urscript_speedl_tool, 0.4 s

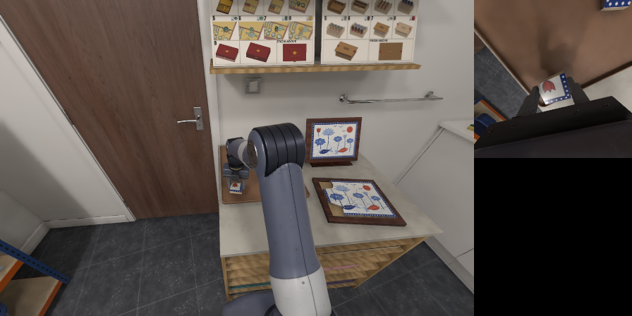R -2 615 547, 1 100 0, 99 -1 -14, 56. Base. Camera 1492, 0 63 77, 100 0 0

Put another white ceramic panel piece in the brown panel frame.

speedl(in_tool([0.016, 0.072, -0.022, 0.00, 0.00, 0.66]), a=5)
rq_move(149)
set_base([0.000, 0.000, 0.000])
